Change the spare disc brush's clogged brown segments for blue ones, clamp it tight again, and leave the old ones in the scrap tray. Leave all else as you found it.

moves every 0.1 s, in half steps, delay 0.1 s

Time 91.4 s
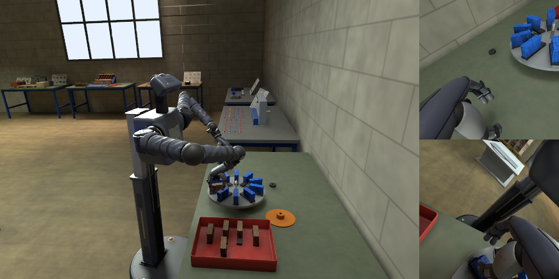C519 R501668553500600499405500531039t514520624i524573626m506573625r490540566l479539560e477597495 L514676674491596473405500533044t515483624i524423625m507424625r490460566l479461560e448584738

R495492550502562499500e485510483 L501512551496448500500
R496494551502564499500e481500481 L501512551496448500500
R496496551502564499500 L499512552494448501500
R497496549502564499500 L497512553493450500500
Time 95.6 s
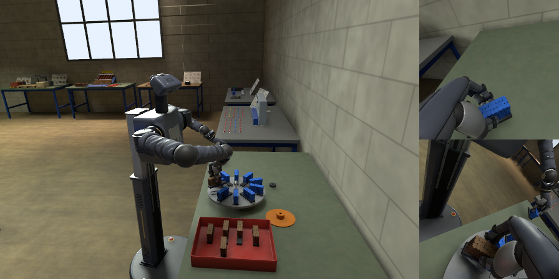C519 R498666571501600500453500588017t514530624i523562626m507562625r490540558l479540552e470596489 L515680696517593467411500455017t515469624i524437625m504438625r490460558l479460553e418605732

R490492457498436501500t504524492m500490496r500501499l500501499 L526444458500514500500
R487496456498436501500 L534458444500518500500t503466484r499499499l500499499
R487498456498436501500t504526491m499489495r500501499 L538468436500522500500
R487502456500436500500 L544478431499524498500
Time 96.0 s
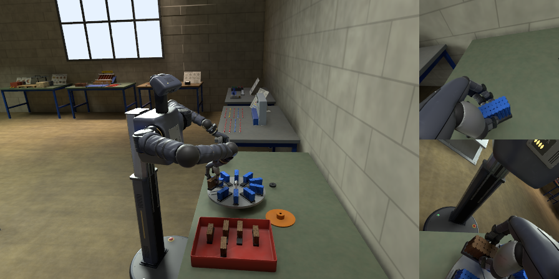C519 R496663562500600500418500558018t515529624i524561626m506562625r490541557l478541551e472597490 L520668688513593466407500464017t515469624i524437625m504438625r490459557l478459551e425598736

R487504456500436500500 L546484430499524498500t503466485i497517494r500499499
R489504455498438501500r499502499 L548488426500524500500
R491504454498438501500 L547492424500524500500
R492506453498436501500e503486505 L549494423500524500500
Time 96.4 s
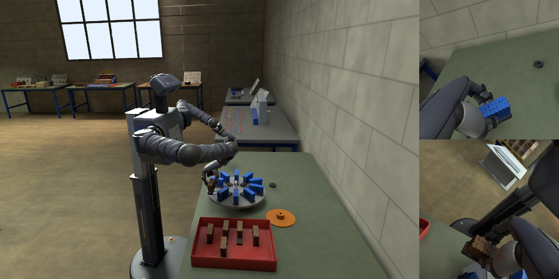C519 R493664551500600501400500510018t515529624i524562626m506562625r490543556l478541551e474597492 L531664670506593464401500483017t515469624i523437625m504438625r490458556l478458551e451600740

R492506453498436501500e502488503 L547494424500524500500
R495504454497438499500t503527490i498485495e498476501 L547492424499524498500t503467486m501517492r500499500
R498504452499438498500e497464502 L547494424499524498500
R502504450500436500500e495456503 L546498422500526500500
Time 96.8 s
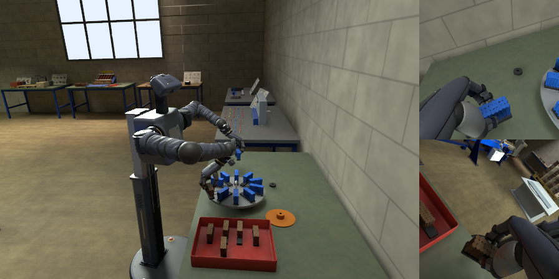C519 R492665542500600500405500469018t515529624i524562626m506562625r490543556l478541551e474594492 L540663656500593463400500499017t515469624i523437625m504438625r490457556l478458551e468602738

R506502449500438500500e491456501 L544498423500526500500t502468486i498516494
R511502449498438501500 L541496421500526500500
R511502449498438501500t504526491i497486495 L534494418499528498500m500516492
R512504448500438500500 L525494419499530498500
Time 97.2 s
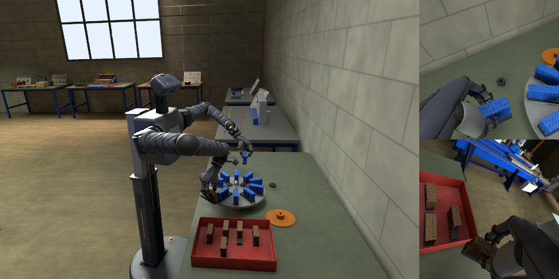C519 R493666532500600500429500430018t514530624i524561626m506562625r490543556l478541551e472586492 L549663640493593464402499518017t514469624i523437625m505438625r490457556l478458551e488604731

R512504448500438500500 L515498421499530498500e567494456
R515502448500438500500 L503498425500530500500
R518502449499438498500 L494496429500530500500t503469487
R521502450499438498500 L484498432500530500500
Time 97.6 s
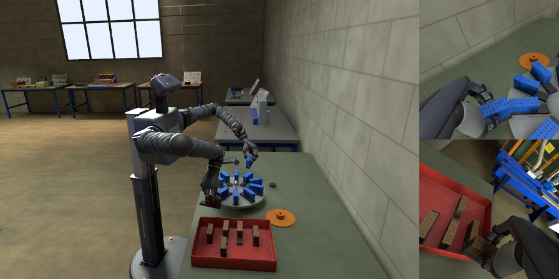C519 R496667520499600501467500406018t514530624i523562626m506562625r490543556l478541551e465584486 L553663623485593466408500539017t514469624i524437625m505438625r490457556l478458551e503603721

R525502449500438500500 L475498436499528498500
R529502447500438500500e438504463 L465496439499528498500
R530502446499436498500e423526456 L457496442500530500500
R532504445499436498500e415540454 L449498444500530500500
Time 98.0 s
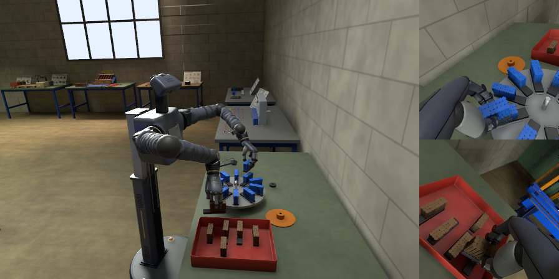C519 R502667508499600500519500402018t514530624i523562626m506562625r490543556l478541551e449585477 L547662608478593471420500561017t514470624i524438625m505438625r490457556l478458551e513603711

R535504443500438500500e414544459 L441498447500530500500
R537504442502438499500 L435496451500530500500
R534506441501438497500 L430496454500530500500
R534506441501438497500e426522482 L428496455498530501500
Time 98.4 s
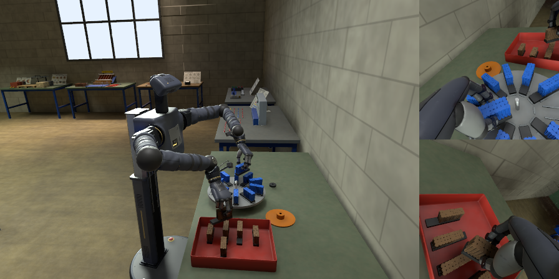C519 R509668498498600500556501417018t514530624i523562626m506562625r490543556l478541551e436591471 L535662598473593476434500575017t514470624i524438625m505438625r490457556l478458551e517603706

R533508440501438497500e439526488 L427496453498530501500e526496458
R533514440502438499500 L427498453500530500500
R535522443502438499500 L429502452500530500500
R535532446502440499500e492516498 L432510457500528500500
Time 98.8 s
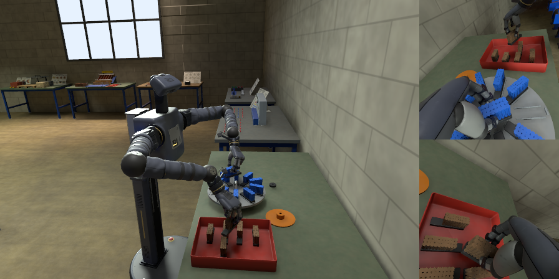C519 R516670485499600500587501451018t514529624i523562626m506562625r490543556l478541551e424595468 L520661588468593482452500588017t514470624i524438625m505438625r490457556l478458551e523603697

R532542452501446497500e512520500 L438512461500526500500
R521552466501464497500 L442520463500524500500
R510558482501482497500 L449530466498522501500
R503562493 L462542476498516501500
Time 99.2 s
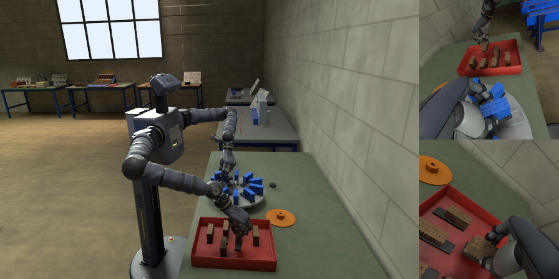C519 R522681475499600499599501488018t514530624i523562626m506562625r490543556l478541551e427599468 L505665578465593490472500596017t514470624i524438625m505438625r490457556l478458551e529606684

R503560501t503525491 L478546488500510500500
R502552503 L490544495
R501540502 L496538498
R500520500 L497522499
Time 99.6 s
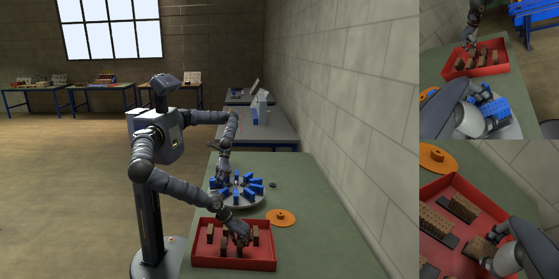C519 R523693475499600500599501489018t514529624i523562626m506562625r490543556l478541551e431604469 L500674576464593492479500598017t514470624i524438625m505438625r490457556l478458551e530612680

Rt503526490 L500508500
Le502494499
hold
L500498500
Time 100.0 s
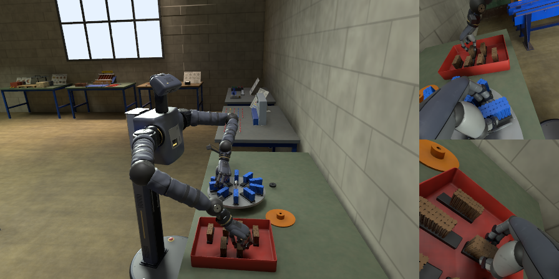C519 R523694475500600500599500489018t514530624i523562626m506562625r490543556l478541551e431604469 L500676576464593492478500598017t514470624i524438625m505438625r490457556l478458551e530612679

Rt502520493i499489496m500492496
Rt500507498i500496499m500497499 L499504503498500501500
Rt500499500i500501500m500501500 L498510504
Rt500498500i499502500m500502500 L498514504498500501500
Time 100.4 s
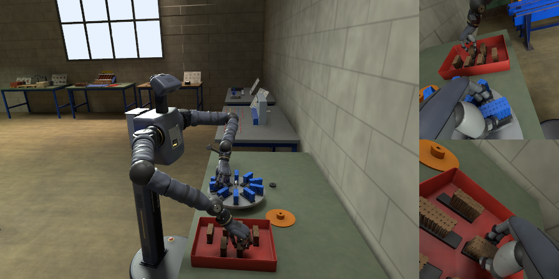C519 R523694475500600500599500489018t514529624i524562626m506562625r490543556l478541551e431604469 L500677576464593492479501598017t514470624i524438625m505438625r490457556l478458551e530612680

R500502500t500498500i499504500m500503500 L498512501
Rt500497500i500504500m500504500 L500512500
R500500500t501492500i500510500m500509500r500498504l500500503 L500510500
Rt501494500r500499503l500499503 L500508500
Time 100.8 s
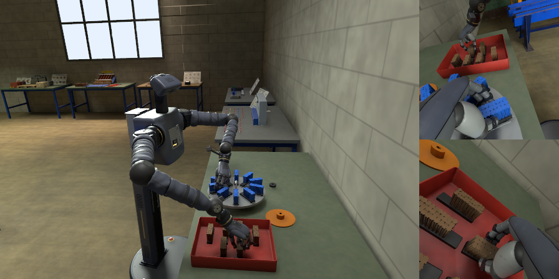C519 R523695475500600500599500489025t514526624i523566626m506566625r490543556l478541551e431604469 L500679576464593491478501598017t514470624i523438625m505438625r490457556l478458551e529614680

Ri501506499r500498507l501498506
Ri501501499r500499504l500499504
Rr500500504
R500496500r500500502l500500502 Lt502476491i498512496m500513495
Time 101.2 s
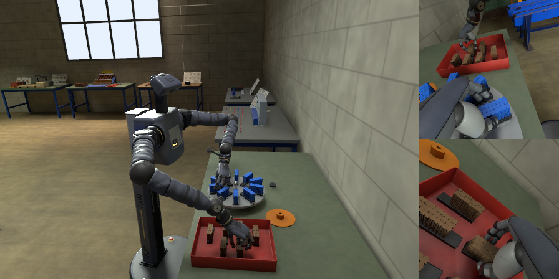C519 R523695475500600500599500489038t515520624i524573625m506573625r490541562l478540557e431604469 L500680576464593491479501598017t514470624i523438625m505438625r490457556l478458551e529615680

R502476503r500500502 L500500500t501492498i499504499m500504499
R508454509 Lt500501500i500499500m500499500
R526444526r500500501l501500501 L500498500t500502500i500498500m500498500
R543450547500498500500r500499501e533476508 L500492500t500502500i500497500m500497500
